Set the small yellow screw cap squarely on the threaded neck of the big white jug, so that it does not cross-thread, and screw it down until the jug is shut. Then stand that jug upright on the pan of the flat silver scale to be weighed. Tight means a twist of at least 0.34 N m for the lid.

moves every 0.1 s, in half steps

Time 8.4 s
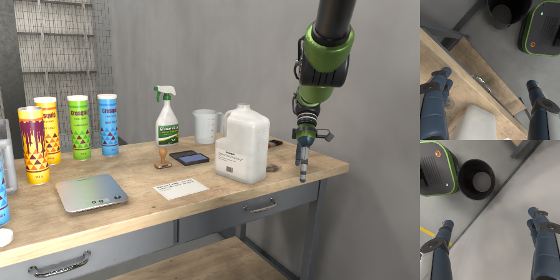C516 R680592471500600500522500597126t500425646i512574647m488574647e666506409 L572592496500600500477500403126t500575645i512426647m488426647e558506434

R499498496 L499498496t500499500i500501500m500501500
L499494501503494500500t500491500i500509500m500509500
L497490511507484501500t500488500i500512500m500512500
L494482528514468506500t500489500i500511500m500511500
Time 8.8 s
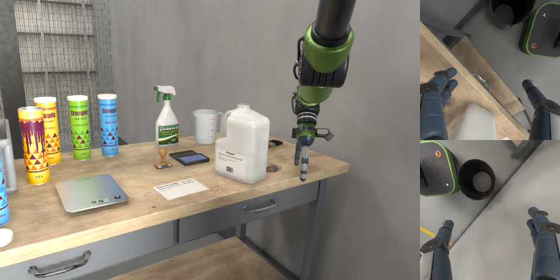C516 R680592471500600500522500597126t500425646i512574647m488574647e666506409 L572592497499600502483502402112t500565646i512437647m488437647e558506433

L492474545521450510500t500489500i500511500m500511500
R500496497 L490464558525436511500t500489500i500511500m500511500
L489458562528428511500t500489500i500511500m500511500
L487454564528426511500t500489500i500511500m500511500
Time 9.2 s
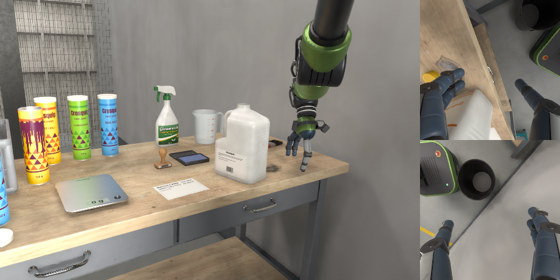C516 R680592471500600500522500597126t500425646i512574647m488574647e666506409 L570586507489598514518516403085t500552646i512450647m488450647e556506434

L487454561530424510500t500497500i500503500m500503500
L487452561528424508500t500485499i500511500m500511500
L487450558530424507500t500498500i500501500m500501500
R499498496 L487448558528424506500t500486498i500511499m500511499
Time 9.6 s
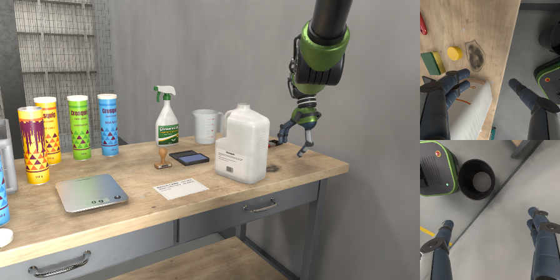C516 R680592471500600500522500597126t500425646i512574647m488574647e666506409 L568578519476594523556533424069t500542646i512457647m488457647e556505435

L487448555530424504500t500504500i500499500m500499500
L487446555530424501500i500498500m500498500
L489448554530426501500
L486446551530426498500
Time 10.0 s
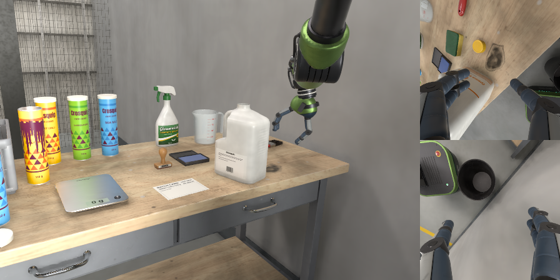C516 R680592471500600500522500597126t500425646i512574647m488574647e666506409 L565570528463590524582544462072t500545646i512457647m488457647e556504436

L486444548531426497500
L483442545533426496500
L482444544533426493500
L482444541533426493500
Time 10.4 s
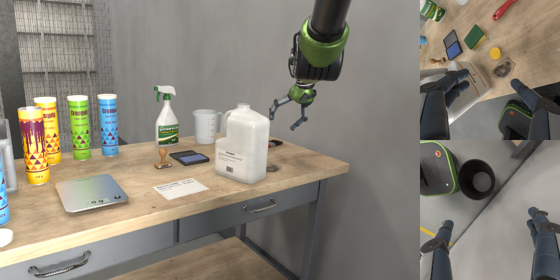C516 R680592471500600500522500597126t500425646i512574647m488574647e666506409 L563560537455587522589544509072t500546646i512456647m488456647e556503437

L478446540534426491500
L478446540535426490500
L475446537535428487500
L475444537537428486500
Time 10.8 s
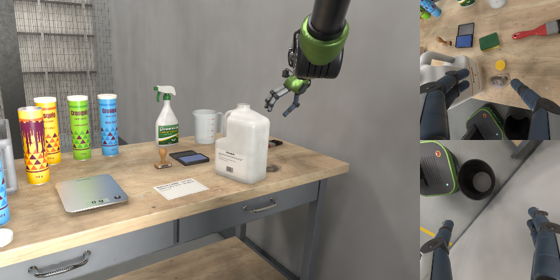C516 R680592471500600500522500597126t500425646i512574647m488574647e666506409 L559551544452586519578532554072t500546646i512456647m488456647e556502438

L475444534537430486500
L473444533538430484500
L470446530537432483500
L475452526532442484500
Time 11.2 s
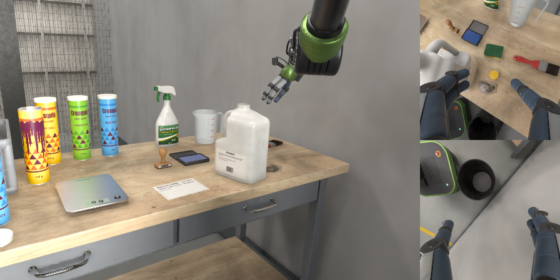C516 R680592471500600500522500597126t500425646i512574647m488574647e666506409 L554543549452586517555514582072t500546646i512456647m488456647e556500439

L480462520527454487500
L489476511518470493500
hold
hold
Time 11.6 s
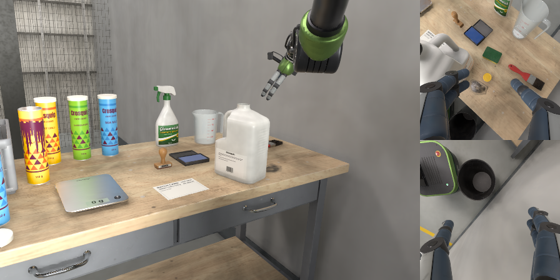C516 R680592471500600500522500597126t500425646i512574647m488574647e666506409 L552539552454587518536500593072t500546646i512456647m488456647e556499441

hold
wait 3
L499496496
L499496493
hold
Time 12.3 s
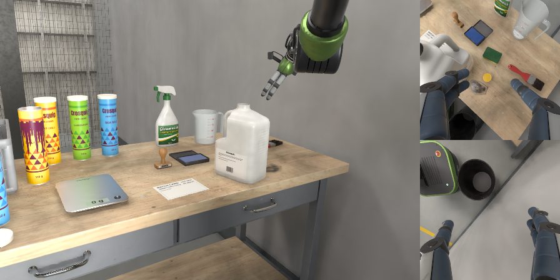C516 R680592471500600500522500597126t500425646i512574647m488574647e666506409 L552538552453587518536500593072t500546646i512456647m488456647e556499440

hold
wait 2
R499502496e501498507 L500504497
R499512496e501508507 L500514497e500508506
R499526496e501522507 L500526497e500522506
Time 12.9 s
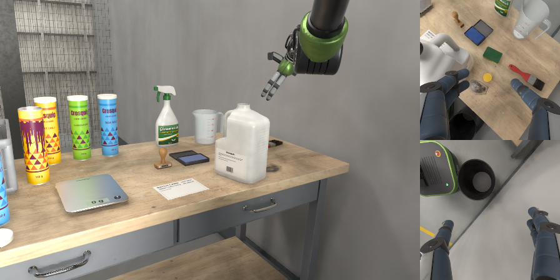C516 R679593471500600500522500597126t500425646i512574647m488574647e666507409 L552539552453587518536500593072t500546646i512456647m488456647e556500440

R500540497e503534508 L500540497e500536506
R500552497e503540511 L499552499e500546506
R500562497e504540516 L499562499e501550504
R500562497e503540514 L500562497e501550504
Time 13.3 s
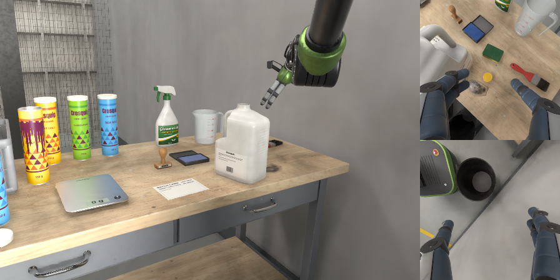C516 R680602471500600500522500597126t500425646i512574647m488574647e666514409 L552548552453587518536500593072t500546646i512456647m488456647e556508440

R500558497e503542511 L499558496e501550504
R499556496e501544510 L499556496e501550504
R499554496e503546508 L499554496e501550504
R499550496e500548506 L500550497e501548504
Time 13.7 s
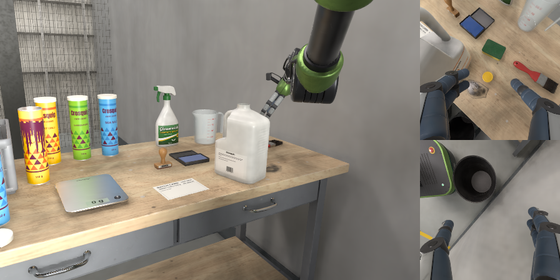C516 R680611471500600500522500597126t500425646i512574647m488574647e666523410 L552557552453587518536500593072t500546646i512456647m488456647e556518440

R499550496e503548506 L500550497e501548504
R500550497e501546507 L500550497e501548504
R501552496e501546507 L500552497e501548504
R500552497e501546507 L500552497e501548504
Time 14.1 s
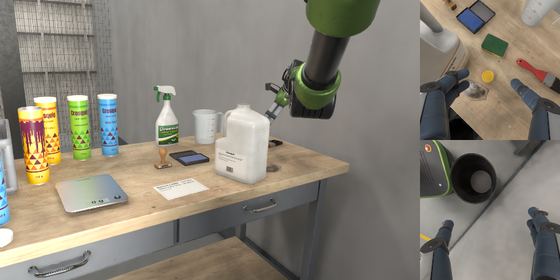C516 R680621471500600500522500597126t500425646i512574647m488574647e666532410 L552567552453587518536500593072t500546646i512456647m488456647e556527440

R499550496e501548504 L500552497e501548504
R499552496e501546507 L500552497e501548504
R499552496e501546507 L500552497e501548504
R500550497e501548507 L500552497e501548504
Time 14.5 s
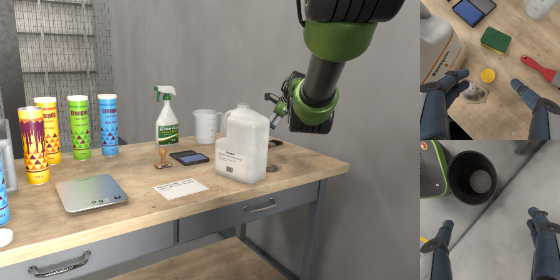C516 R679629471500600500522500597126t500425646i512574647m488574647e666541410 L552575552453587518536500593072t500546646i512456647m488456647e556536440

R500552497e501548507 L500554497e501550504
R500550497e501550504 L500552497e501550504
R499546496e500554500 L500544497e501550504
R499534496e500552497 L499534496e500542506
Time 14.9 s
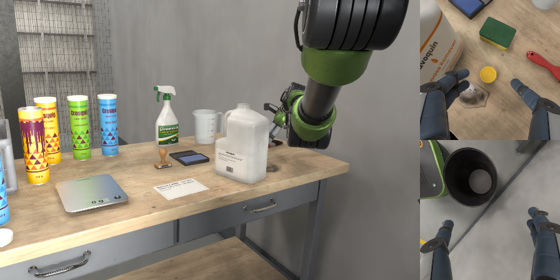C516 R680639471500600500522500597126t500425646i512574647m488574647e666551410 L552586552453587518536500593072t500546646i512456647m488456647e556545440

R499520496e500532500 L500520497e500526506
hold
L500500497
hold
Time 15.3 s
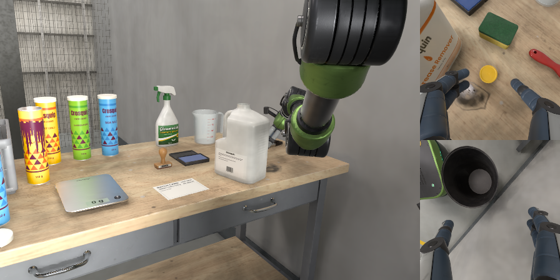C516 R679642471500600500522500597126t500425646i512574647m488574647e666556409 L552588552453587518536500593072t500546646i512456647m488456647e556549440

hold
L496506499
L493516499
L484534499
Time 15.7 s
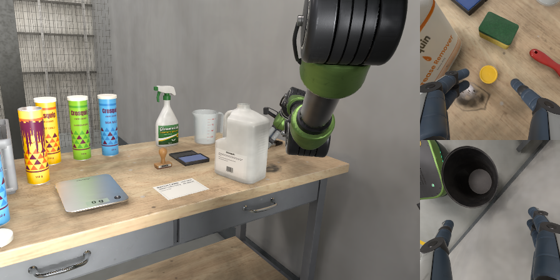C516 R679642471500600500522500597126t500425646i512574647m488574647e666556409 L551589552453587518536500593072t500546646i512456647m488456647e556549440

L479550499
L477556500
L482554501
L489542500
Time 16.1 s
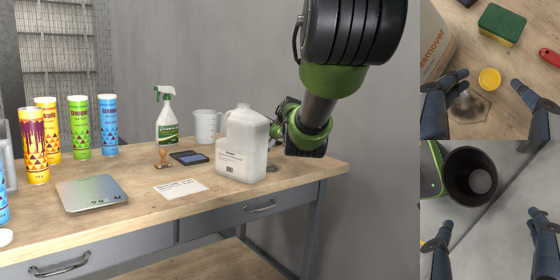C516 R679642471500600500522500597126t500425646i512574647m488574647e666556409 L548597552453587518536500593072t500546646i512456647m488456647e554550440

L494530500
L497516500
L499506499
hold
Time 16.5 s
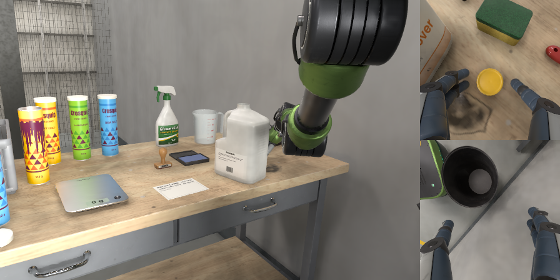C516 R679642471500600500522500597126t500425646i512574647m488574647e666556409 L547602553453587518536500593072t500546646i512456647m488456647e554549440

hold
Lt500496500i500504500m500504500
Lt500495500i500505500m500505500
Lt500495500i500505500m500505500
Lt500495500i500505500m500505500
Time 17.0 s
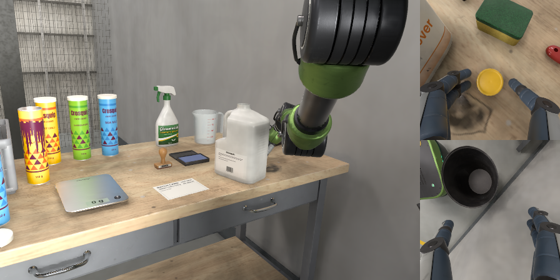C516 R679642471500600500522500597126t500425646i512574647m488574647e666556409 L547602553453587518536500593065t500542646i512460647m488460647e554549440

Lt500495500i500505500m500505500
Lt500495500i500505500m500505500
Lt500495500i500505500m500505500
Lt500495500i500505500m500505500
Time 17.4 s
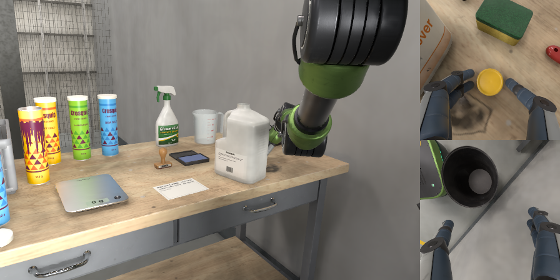C516 R679642471500600500522500597126t500425646i512574647m488574647e666556409 L547602553453587518536500593053t500535646i512466647m488466647e554549440

Lt500495500i500505500m500505500
Lt500495500i500505500m500505500
Lt500495500i500506500m500506500
Lt500499500i500506500m500501500
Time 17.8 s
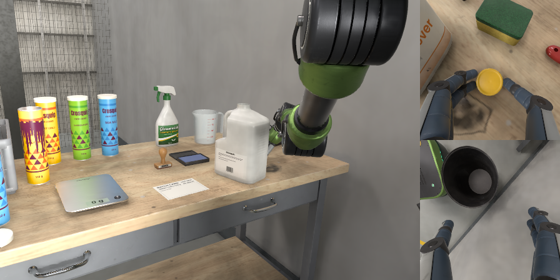C516 R679642471500600500522500597126t500425646i512574647m488574647e666556409 L547602553453587518536500593043t500531646i512471647m488471647e554549440

Lt500497499i500502499m500502499
Lt500493498i500504499m500505499
L500496497t500489497i500506498m500507498
L501486496
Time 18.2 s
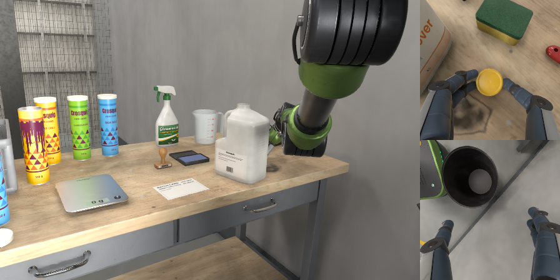C516 R679642471500600500522500597126t500425646i512574647m488574647e666556409 L547602553453587518536500593041t500529645i512472647m488471647e554549440

L504470496i500507498m500508498
L510440493500498500500
L514408489500496500500
L515374482499488501500
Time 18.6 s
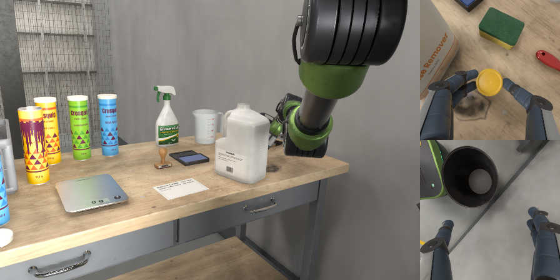C516 R679642471500600500522500597126t500425646i512574647m488574647e666556409 L549594552453587518535500594041t500529645i512472647m488471647e555550440

L514350474499480501500
L508336466499474504500
L504330459500472503500
L498330451500470503500
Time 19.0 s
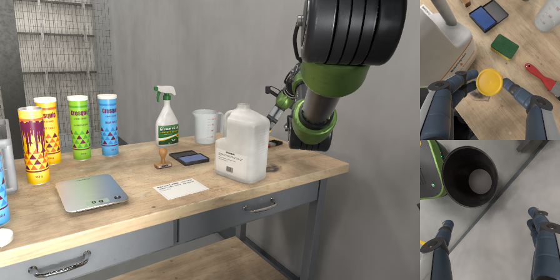C516 R679642471500600500522500597126t500425646i512574647m488574647e666556409 L550569547450586512523500597041t500529645i512472646m488471647e558546442

L491330441499468501500
L477344427500466500500
L464364414500464500500
L450398405501464499500
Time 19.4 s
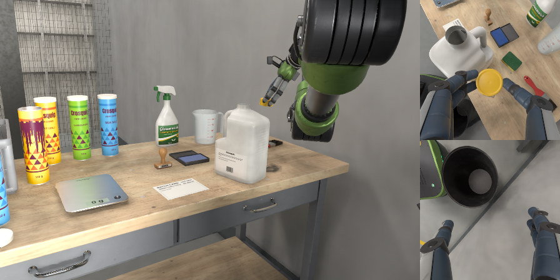C516 R680642471500600500522500597126t500425646i512574647m488574647e666556409 L547540534449586502503499600040t500529645i512472646m488471646e560541446

L445428405500466497500
L449458424499472499500
L462478445499480499500
R500498497 L477490469
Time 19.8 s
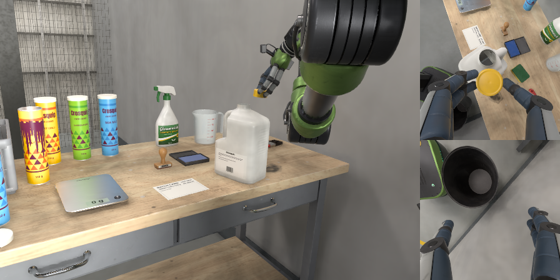C516 R679642471500600500522500597126t500425646i512574647m488574647e666556409 L539533522451587495488499599040t500529645i512472646m488471646e557543445

hold
hold
hold
L489500497499500504500
L475500494499500507500
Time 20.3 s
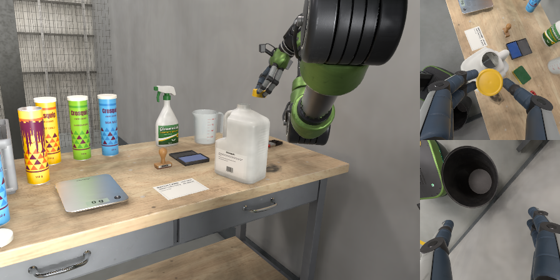C516 R680642471500600500522500597126t500425646i512574647m488574647e666556409 L538532521450587494487500599040t500529645i512472646m488471646e557543445

L452504492497500511500
L439508487499500516500
L443512489497500514500
L459514490500500511500
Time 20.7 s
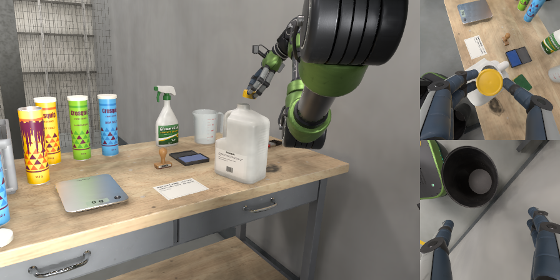C516 R680642471500600500522500597126t500425646i512574647m488574647e666556409 L529534520444583493487500599040t500529645i512472646m488471646e554546443

L477512494
L489510494500500503500
L494506494
L494504492
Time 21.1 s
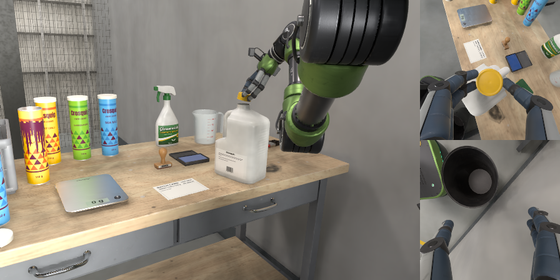C516 R680642471500600500522500597126t500425646i512574647m488574647e666556409 L526536519442581493487500599040t500529645i512472646m488471646e553548442

L494502494
hold
L496498499500500497500
L496498501501500496500
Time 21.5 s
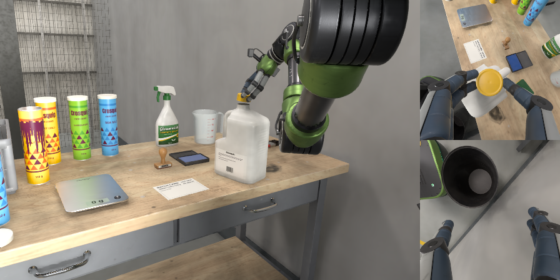C516 R680642471500600500522500597126t500425646i512574647m488574647e666556409 L526536519442581493487500599040t500529645i512472646m488472646e552548442

L494498500501500493500
L496500499501500490500
L496502496501500487500
L496504496503500486500
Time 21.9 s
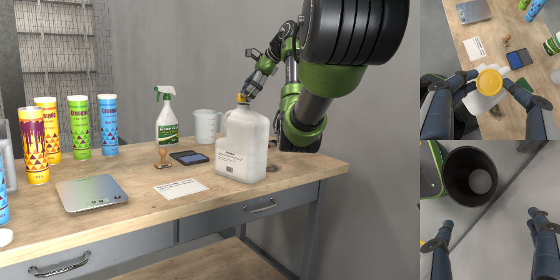C516 R680642471500600500522500597126t500425646i512574647m488574647e666556409 L525536519447584493487500599040t500529645i512472646m488471646e551548442

hold
hold
L499500496
hold
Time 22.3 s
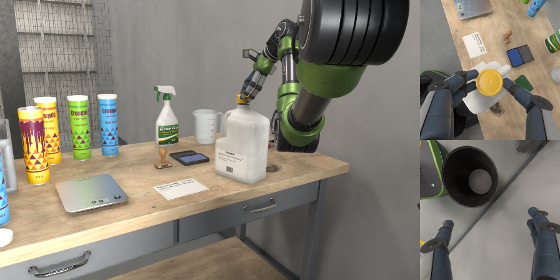C516 R680642471500600500522500597126t500425646i512574647m488574647e666556409 L525537519450587494487499599040t500529645i512472646m488472646e549548442

hold
hold
L499500496
L499506496
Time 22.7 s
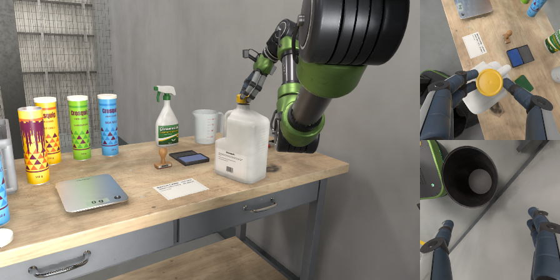C516 R680642471500600500522500597126t500425646i512574647m488574647e666556409 L525537519450587494487499599040t500529645i512472646m488472646e549548442

L500510497
L499514499
L499514499
L499514499
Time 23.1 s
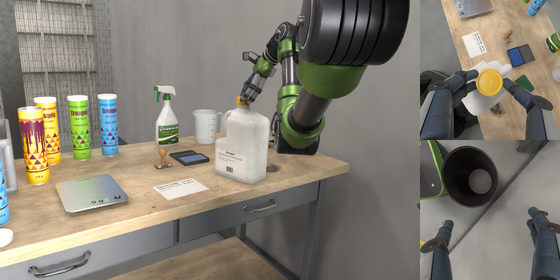C516 R680642471500600500522500597126t500425646i512574647m488574647e666556409 L525539519450587494487499599040t500529645i512472646m488472646e549549441

L499510499
L499506499
hold
hold
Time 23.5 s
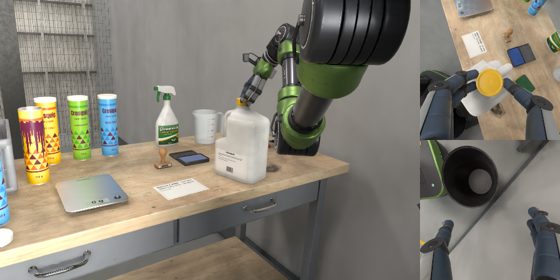C516 R680642471500600500522500597126t500425646i512574647m488574647e666556409 L525540519450587494487500599040t500529645i512472646m488472646e549549441

L497506497500510500500
L497508494500524500500
L497508494500546500500
L496508493501562499500
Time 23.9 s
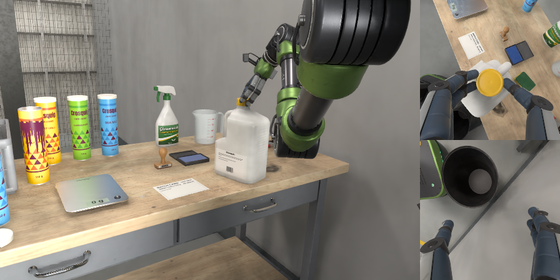C516 R680642471500600500522500597126t500425646i512574647m488574647e666556409 L525540519450586499499500600040t500530645i512473646m488472646e548551439

L496508493501574499500
L496508493501578499500
L496508493500580500500
L496508493500580500500
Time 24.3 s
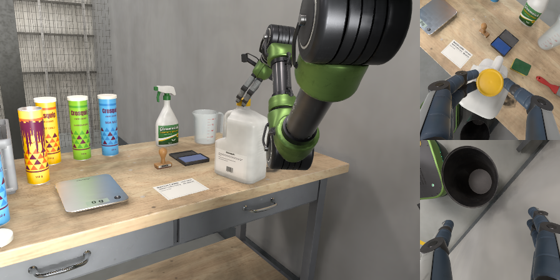C516 R680642471500600500522500597126t500425646i512574647m488574647e666556409 L525540519453587518536499593040t500530645i512473646m488472646e543557434

L496508493499580499500
L494508494500580497500
L494508494500580497500
L494508494500580497500
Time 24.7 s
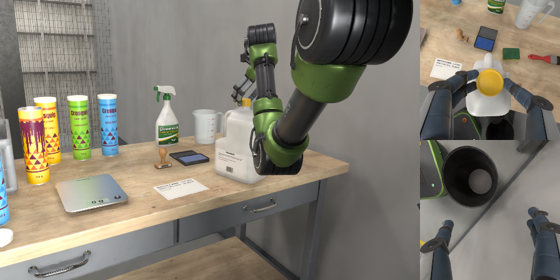C516 R680642471500600500522500597126t500425646i512574647m488574647e666556409 L525540519468587539577500564040t500530645i512473646m488472646e535559432

L494508494499580499500
L493508496499578499500
L494506494499566499500
L496506496500552497500
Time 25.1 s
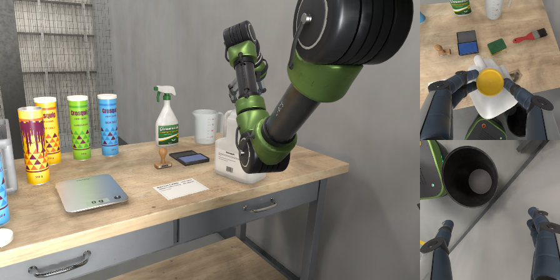C516 R680642471500600500522500597126t500425646i512574647m488574647e666556409 L525540518488587549597500525040t500530645i512473646m488472646e528557432

hold
L497506497500516500500
Lm500506500
L500506497
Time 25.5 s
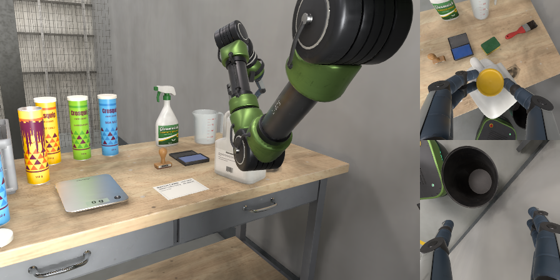C516 R680642471500600500522500597126t500425646i512574647m488574647e666556409 L525540518495586550599499511040t500530645i512473646m488472646e525556432

hold
L500506497499500499500
hold
hold
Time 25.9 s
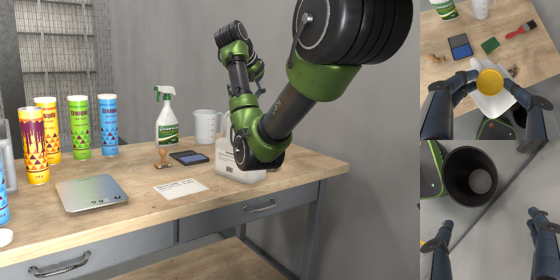C516 R679642471500600500522500597126t500425646i512574647m488574647e666556409 L525540518495586550599499511041t500530645i512472646m488472646e525556432

L500498497500500500500
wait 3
L500498497
hold
hold
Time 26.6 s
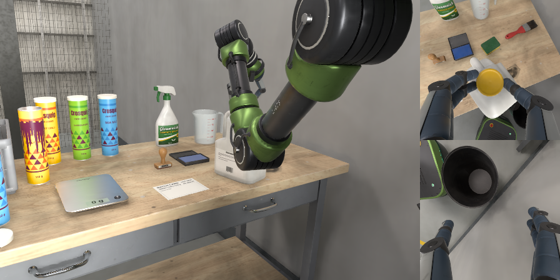C516 R679642471500600500522500597126t500425646i512574647m488574647e666556409 L525540518495587550599500511041t500530645i512472646m488472646e525556433

hold
hold
L500498497500500500500
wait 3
Lt500495499i500504499m500504499
Lt500499500i500501500m500501500
Lt500501500i500499500m500499500
Lt500502500i500497500m500497500
Lt500503500i500496500m500496500
Lt500506500i500493500m500493500
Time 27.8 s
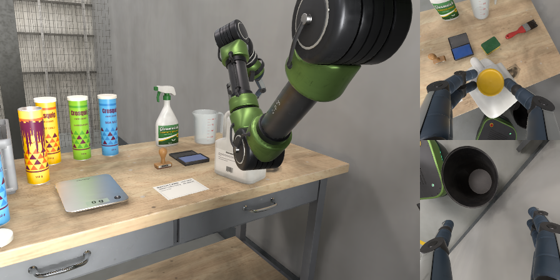C516 R679642471500600500522500597126t500425646i512574647m488574647e666556409 L525540518495587550599500511046t500533645i512470646m488469646e525556433

Lt500510500i500490500m500490500
Lt500508500i500491500
Lt500504500
hold
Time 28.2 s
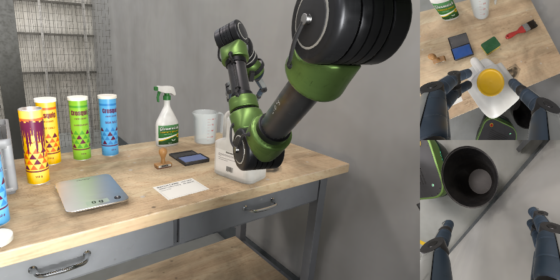C516 R679642471500600500522500597126t500425646i512574647m488574647e666556409 L524540518495587550599500511064t500541645i512461646m488461646e525556433

L503500497500494500500
L503504497500478500500
L503504497501456501500
L504502499501426501500
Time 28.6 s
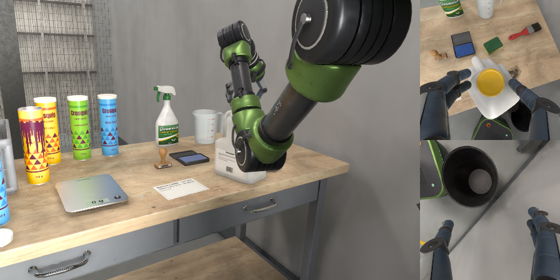C516 R679642471500600500522500597126t500425646i512574647m488574647e666556409 L524541518489587549598500522065t500542645i512459646m488460646e527557432

L507498499503402503500
L508494500503388503500
L508494500504384504500
L508494503504384504500
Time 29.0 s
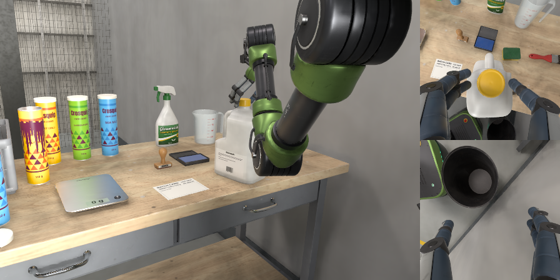C516 R679642471500600500522500597126t500425646i512574647m488574647e666556409 L525541518463586534568500573065t500542645i512459646m488460646e538559432

L507496504503384506500
L506498506503382506500
L504496504501390507500
L504496504501410507500
